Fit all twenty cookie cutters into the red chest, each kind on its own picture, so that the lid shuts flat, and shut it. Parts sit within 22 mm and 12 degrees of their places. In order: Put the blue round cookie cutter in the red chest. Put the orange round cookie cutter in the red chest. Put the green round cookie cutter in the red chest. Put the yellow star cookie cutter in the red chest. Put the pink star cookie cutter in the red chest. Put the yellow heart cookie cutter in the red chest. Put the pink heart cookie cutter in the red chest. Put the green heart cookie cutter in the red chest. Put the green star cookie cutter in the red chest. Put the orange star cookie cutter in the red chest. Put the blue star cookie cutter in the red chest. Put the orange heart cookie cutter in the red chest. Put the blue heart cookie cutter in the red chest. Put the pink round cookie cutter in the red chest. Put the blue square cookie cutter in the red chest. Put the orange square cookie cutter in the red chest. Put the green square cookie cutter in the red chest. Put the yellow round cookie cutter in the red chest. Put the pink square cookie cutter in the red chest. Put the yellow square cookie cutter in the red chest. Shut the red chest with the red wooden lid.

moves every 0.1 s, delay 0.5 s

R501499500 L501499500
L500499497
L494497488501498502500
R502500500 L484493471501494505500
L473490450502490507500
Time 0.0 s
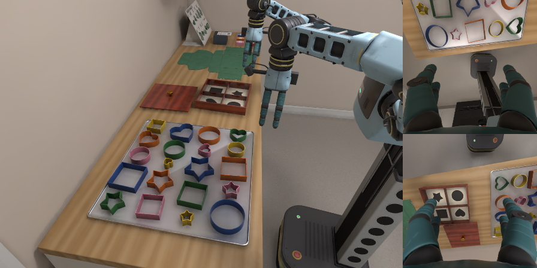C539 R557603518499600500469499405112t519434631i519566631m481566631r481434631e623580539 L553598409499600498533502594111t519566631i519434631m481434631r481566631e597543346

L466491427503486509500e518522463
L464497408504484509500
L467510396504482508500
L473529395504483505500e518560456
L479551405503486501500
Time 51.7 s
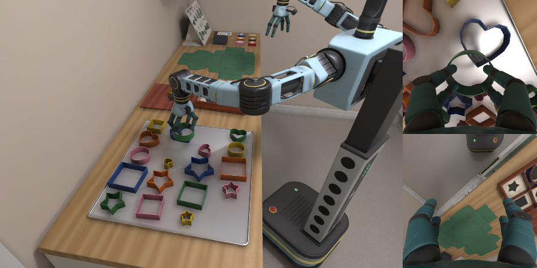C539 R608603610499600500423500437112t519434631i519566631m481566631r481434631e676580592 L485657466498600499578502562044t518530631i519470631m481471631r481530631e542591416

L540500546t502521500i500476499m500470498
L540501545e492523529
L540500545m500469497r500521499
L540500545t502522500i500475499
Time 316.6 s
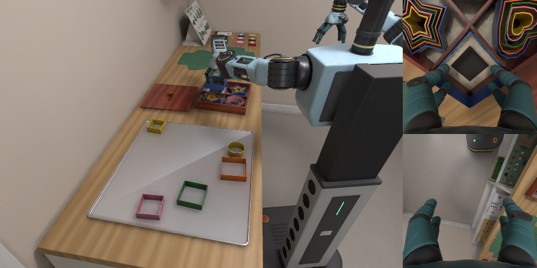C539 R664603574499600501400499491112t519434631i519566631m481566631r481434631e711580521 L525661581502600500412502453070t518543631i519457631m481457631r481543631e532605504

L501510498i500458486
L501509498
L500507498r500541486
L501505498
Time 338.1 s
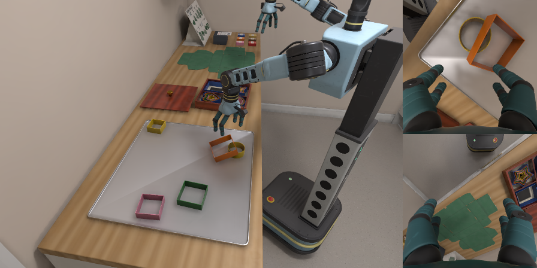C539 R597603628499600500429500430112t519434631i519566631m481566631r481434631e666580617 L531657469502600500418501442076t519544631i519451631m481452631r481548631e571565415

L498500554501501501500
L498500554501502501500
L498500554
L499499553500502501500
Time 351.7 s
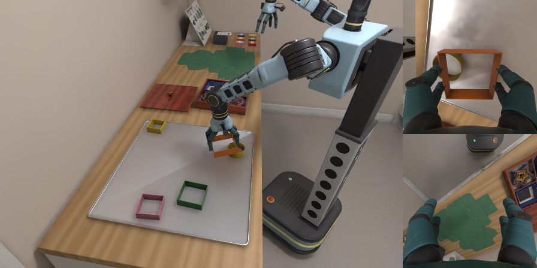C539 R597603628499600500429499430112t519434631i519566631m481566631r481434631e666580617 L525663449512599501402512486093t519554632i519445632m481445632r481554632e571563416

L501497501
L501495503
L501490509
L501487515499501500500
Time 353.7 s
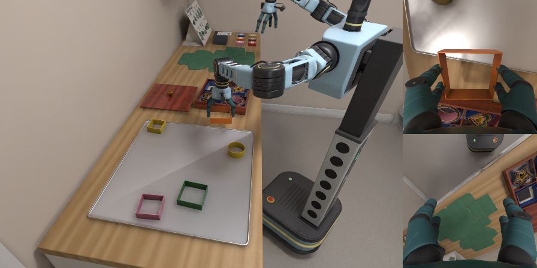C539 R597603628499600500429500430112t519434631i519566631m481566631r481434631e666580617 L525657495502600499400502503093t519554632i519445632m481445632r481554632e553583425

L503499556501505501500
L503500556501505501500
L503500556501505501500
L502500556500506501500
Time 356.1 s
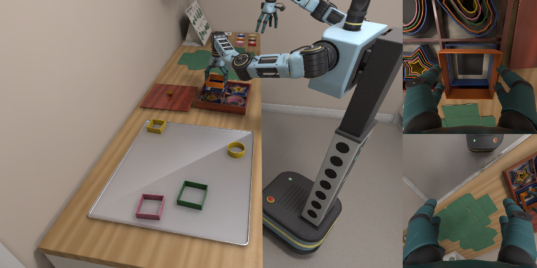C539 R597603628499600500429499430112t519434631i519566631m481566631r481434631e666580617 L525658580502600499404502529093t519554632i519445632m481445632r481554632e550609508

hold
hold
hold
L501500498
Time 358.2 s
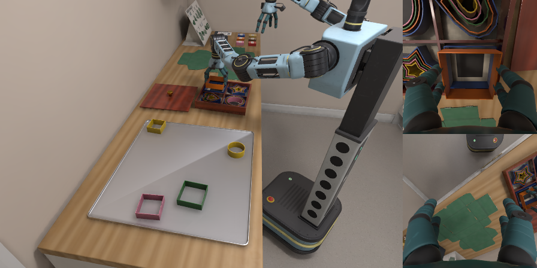C539 R597603628499600500429499430112t519434631i519566631m481566631r481434631e666580617 L524660580502600499404502529093t519554632i519445632m481445632r481554632e550610507

L501508498
L501506498
hold
hold
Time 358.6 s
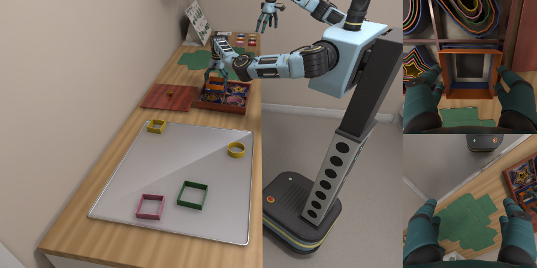C539 R597603628499600500429499430112t519434631i519566631m481566631r481434631e666580617 L524662580502600499404502528093t519554632i519445632m481445632r481554632e551610508

hold
hold
hold
hold
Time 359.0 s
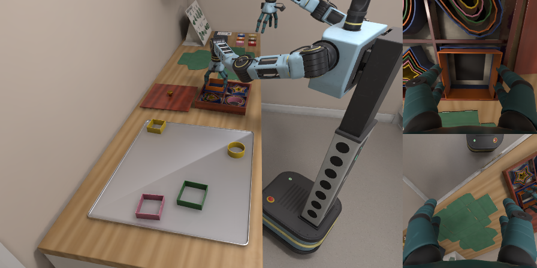C539 R597603628499600500429499430112t519434631i519566631m481566631r481434631e666580617 L524665580502600499404502528093t519554632i519445632m481445632r481554632e551611508

hold
hold
hold
Lt500494501i500508501m500508501r500490501
Lt500499500i500501500m500501500r500499500
Lt500502500i500498500m500498500r500502500
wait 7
Lt500503500i500497500m500497500r500503500
L502499499
L502498499t500503500i500499500m500498500
Lt500502500i500499500m500499500r500502500
Lr500502500
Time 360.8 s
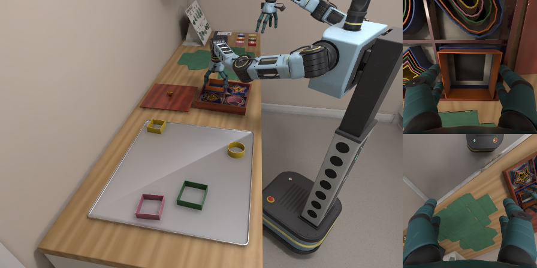C539 R597603628499600500429499430112t519434631i519566631m481566631r481434631e666580617 L524665580502600499404502528097t519556632i519443632m481443632r481556632e551611508

Lt500501500i500499500m500499500
hold
hold
L501497498
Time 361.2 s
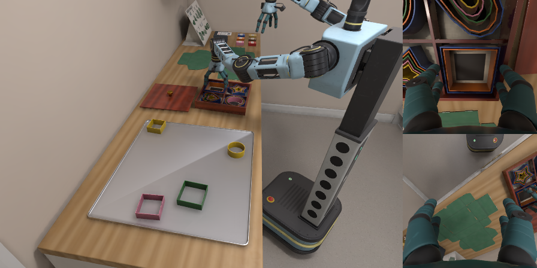C539 R597603628499600500429499430112t519434631i519566631m481566631r481434631e666580617 L524665580502600499404502528103t519560632i519440632m481440632r481559632e551611508

L500495498i500499500
L500490498
L500486497t500497500i500503500m500503500r500497500
L500486493i500505501m500505501r500495501
L499489487i500502499m500502499r500498499
L497494478t500497501i500504501m500505501r500495501
L495497468t500501499i500498499m500498499r500502499
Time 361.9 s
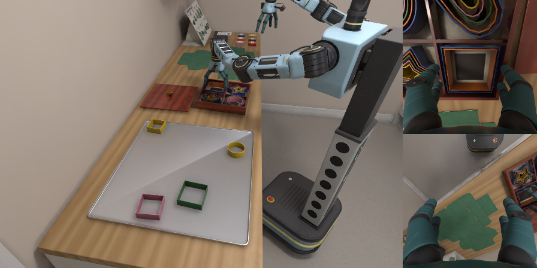C539 R597603628499600500429499430112t519434631i519566631m481566631r481434631e666580617 L524664580502600499404502528106t519561631i519439632m481439632r481561632e551611508

L494499458t500501499i500499499m500499499r500501499
L493500449m500498499r500502499
L493501444e488512449
L492501441
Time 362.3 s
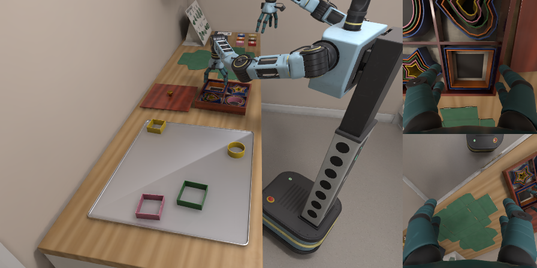C539 R597603628499600500429499430112t519434631i519566631m481566631r481434631e666580617 L524660578501600499404501528100t519558632i519442632m481442632r481558632e549611506

L491500440
L491500439
L491500439
L492500440
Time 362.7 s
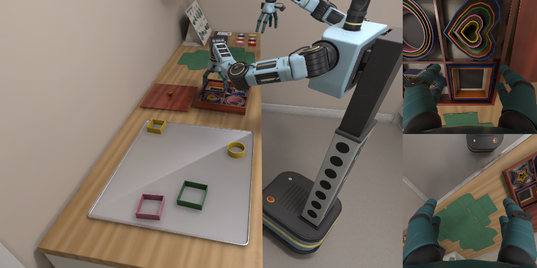C539 R597603628499600500429499430112t519434631i519566631m481566631r481434631e666580617 L522659566501600500404501528101t519559631i519441631m481442631r481558631e544614492

L492499440
L491498440
L492498439
L492497439
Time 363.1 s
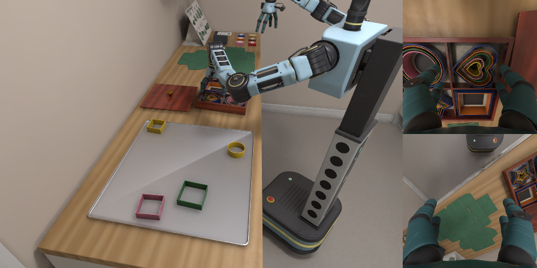C539 R597603628499600500429499430112t519434631i519566631m481566631r481434631e666580617 L519659546501600500404501528101t519559631i519441631m481442631r481558631e541616473

L491498440499500500500
L490499440
L490499441
L490498441
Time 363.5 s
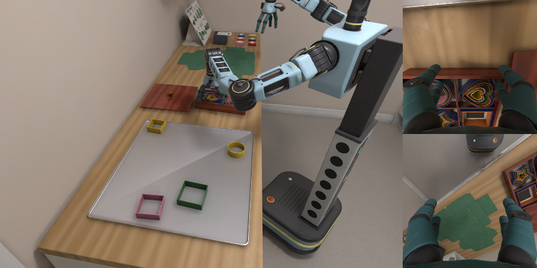C539 R597603628499600500429499430112t519434631i519566631m481566631r481434631e666580617 L516659525501600500404501528101t519559631i519441631m481442631r481558631e541612453

L491497441
L492498440
L493498439
L493499438
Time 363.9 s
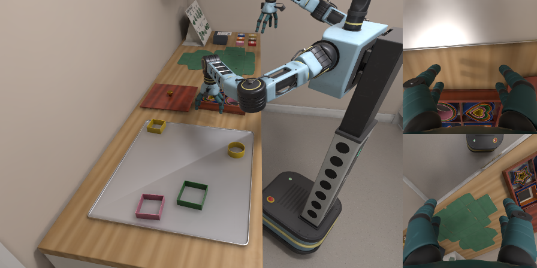C539 R597603628499600500429499430112t519434631i519566631m481566631r481434631e666580617 L512659505501600499404501528101t519559631i519441631m481442631r481558631e546601436

L492499439
L492499440
L492499441
L492499441
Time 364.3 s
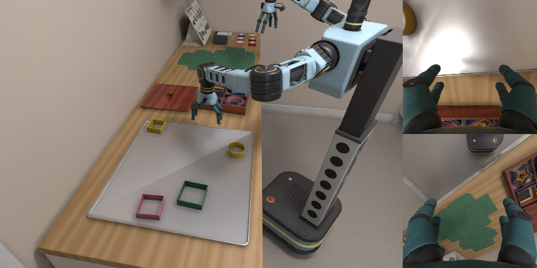C539 R597603628499600500429499430112t519434631i519566631m481566631r481434631e666580617 L508659484501600499404501528101t519559631i519441631m481442631r481558631e553584425

L492499440e513493493
L493498439
L493498440
L492499442
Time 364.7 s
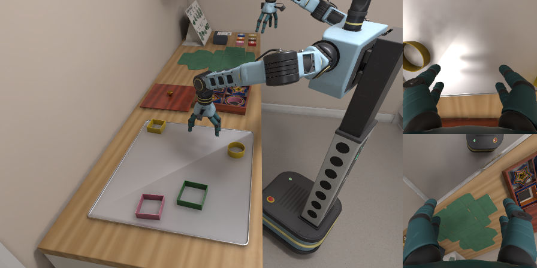C539 R597603628499600500429499430112t519434631i519566631m481566631r481434631e666580617 L506659463501600499404501528101t519559631i519441631m481442631r481558631e560571421

L492500442
L492499441
L492498439
L492498439
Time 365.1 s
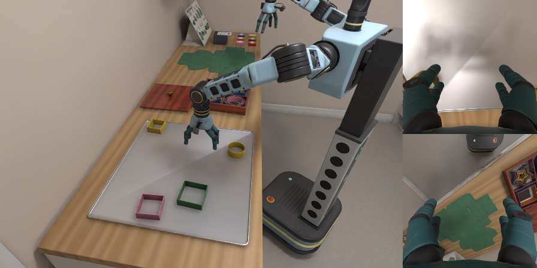C539 R597603628499600500429499430112t519434631i519566631m481566631r481434631e666580617 L502659443501600500404501528101t519559631i519441631m481442631r481558631e565567418

L492499443
L492501449
L493505457
L495510466
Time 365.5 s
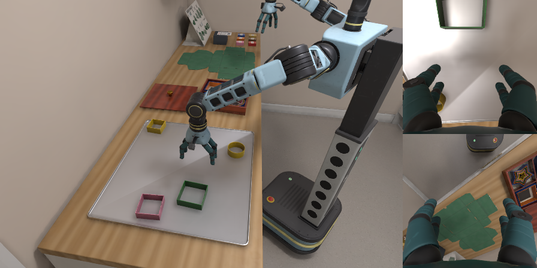C539 R597603628499600500429499430112t519434631i519566631m481566631r481434631e666580617 L499659422501600500404502528101t519559631i519441631m481442631r481558631e567568417

L497513477
L498514487
L500512494
L501508498
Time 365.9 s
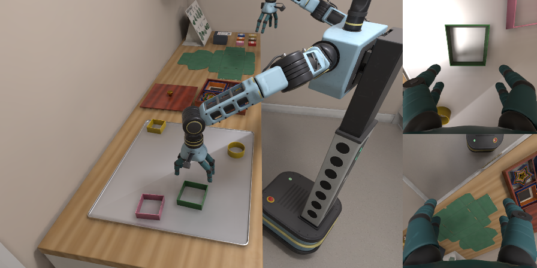C539 R597603627499600500429499430112t519434631i519566631m481566631r481434631e666580617 L496659402501600500404501528101t519559631i519441631m481442631r481558631e565573416

hold
hold
hold
hold
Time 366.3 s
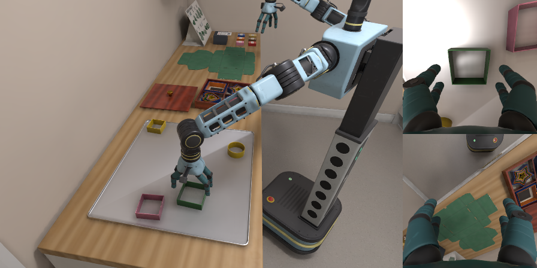C539 R597603628499600500429499430112t519434631i519566631m481566631r481434631e666580617 L494663393501600500404501528101t519559631i519441631m481442631r481558631e561579418

L501499500
hold
hold
hold
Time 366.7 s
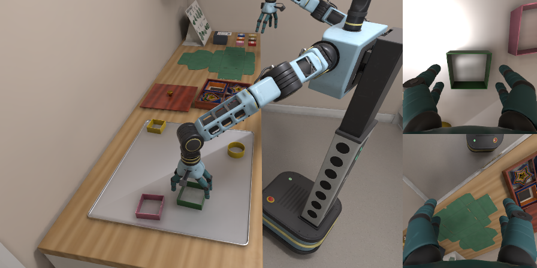C539 R597603628499600500429499430112t519434631i519566631m481566631r481434631e666580617 L494665392501600499404501528101t519559631i519441631m481442631r481558631e560581418

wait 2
L503501501500499500500
L503504501
L504508501500499500500
L503511501
L502513501
L501512501
L501510501
L501507500
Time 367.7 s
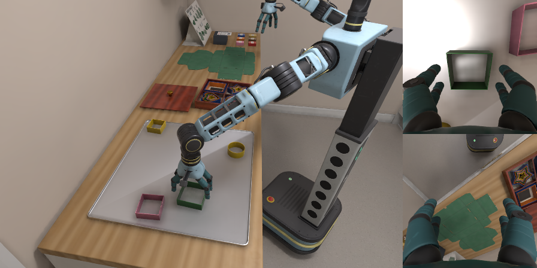C539 R597603628499600500429499430112t519434631i519566631m481566631r481434631e666580617 L494666392501600499404502527101t519559631i519441631m481442631r481558631e560581418

L502504500
hold
hold
Lt500494500i500506500m500505500r500495500
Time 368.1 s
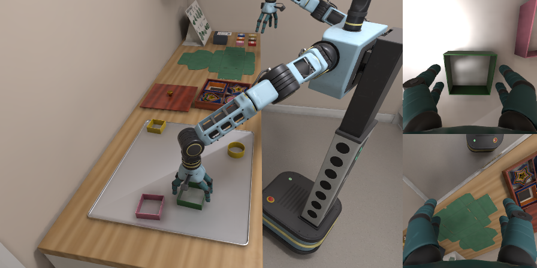C539 R597603628499600500429499430112t519434631i519566631m481566631r481434631e666580617 L494671393501600499404502527101t519559631i519441631m481442631r481558631e559583419

hold
Lt500494500i500506500m500505500r500495500
Lt500498500i500501500m500502500r500498500
Lt500495501i500507501m500507501r500493501
Lt500498500i500503500m500503500r500497500
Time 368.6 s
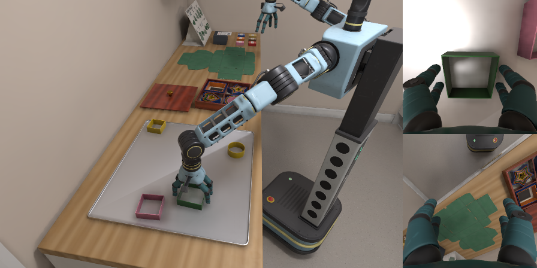C539 R597603628499600500429499430112t519434631i519566631m481566631r481434631e666580617 L494673393501600499404502527101t519559631i519441631m481442631r481558631e558584419

Lt500495501i500507501m500506501r500494501
Lt500492501i500511501m500510501r500490501
hold
Lt500494500i500509501m500508501r500493501
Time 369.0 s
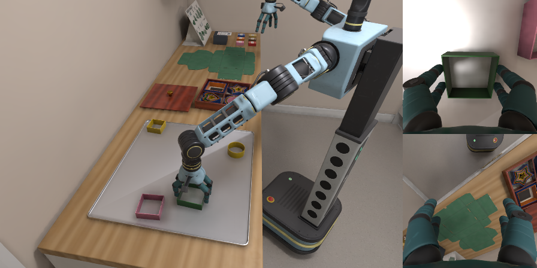C539 R597603628499600500429499430112t519434631i519566631m481566631r481434631e666580617 L494673393501600499404502527088t519552631i519447631m481447631r481553631e558584419

Lt500495500i500508501m500507501
Lt500496501i500507501m500506501r500495501
Lt500497500i500506500m500505500r500496500
Li500505500m500504500r500497500
L501499501t500495501i500508501m500507501r500494501
L501499502t500495501i500507501m500506501r500494501
L502499502t500497501i500505501m500504501r500496501
Lt500496500i500506500m500505500r500495500
Lt500494500i500509501m500508501r500492501
Lt500492500i500512501m500511501r500489501
Lt500493501i500511501m500510501r500491501
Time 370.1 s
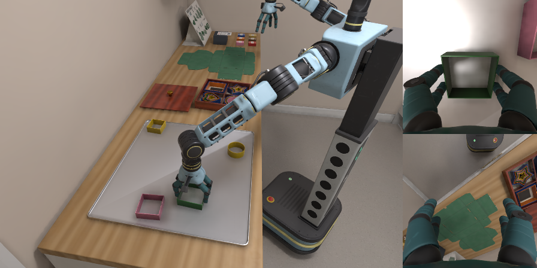C539 R597603628499600500429499430112t519434631i519566631m481566631r481434631e666580617 L494673393501600499404502527084t519550631i519450631m481450631r481550632e558584419

Lt500495501i500508501m500507501r500494501
L501498500t500497500i500505500m500504500r500497500
L501495500t500497500
L501492500t500496500i500508501m500506501r500494500
L502488500i500507501r500495500
L502487500t500497501i500505501m500504501r500496501
L502488500t500498500i500504500m500503500r500498500
L502491500m500502500
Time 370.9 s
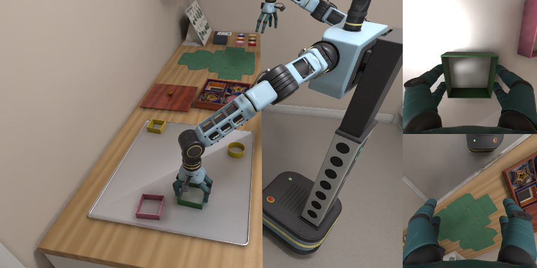C539 R597603628499600500429499430112t519434631i519566631m481566631r481434631e666580617 L494672393501600499404502527084t519550631i519449631m481449632r481550632e558583419

Lt500495501i500507501m500506501r500495501
Lt500495501
Lt500497500i500505501m500504500r500496500
Lt500496500i500506501m500505500r500495500
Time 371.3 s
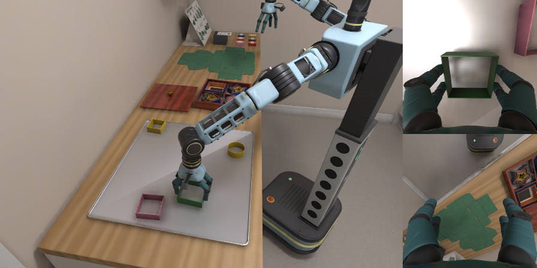C539 R597603628499600500429500430112t519434631i519566631m481566631r481434631e666580617 L494669393501600499404502527084t519550631i519449631m481449632r481550631e559582418

Lt500494501i500510501m500508501r500492501
Lt500495501i500508501m500507501r500494501
L501497500t500496501i500506501m500505501r500496501
L501495500t500496500r500495500
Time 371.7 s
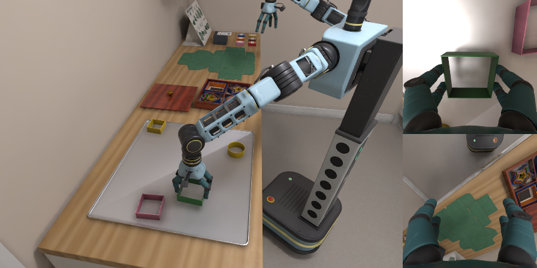C539 R597603628499600500429500430112t519434631i519566631m481566631r481434631e666580617 L495667393501600499404502527084t519550631i519450631m481450632r481550632e560580418

L501488500t500494500i500509500m500507500r500493500
L502481500t500493501i500512501m500510501r500490501
L503475502t500494501i500511501r500491501
L503474506t500495501i500508501m500507501r500494501
L504479514t500496500i500507500m500506500e510488495
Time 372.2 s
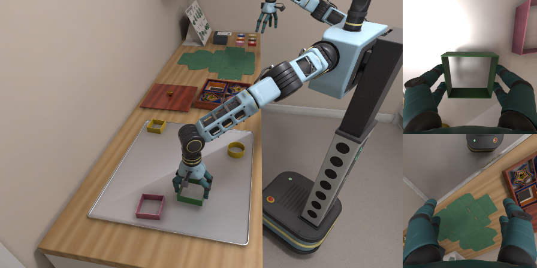C539 R597603628499600500429499430112t519434631i519566631m481566631r481434631e666580617 L495667393501600499404502527084t519550631i519450631m481450632r481550632e560580418

L505486522t500494500i500508500m500507500r500493500
L507493533i500510501m500509501r500491501
L509497542i500509501m500508501r500492501
L509498549t500496501i500507501m500506501r500495501
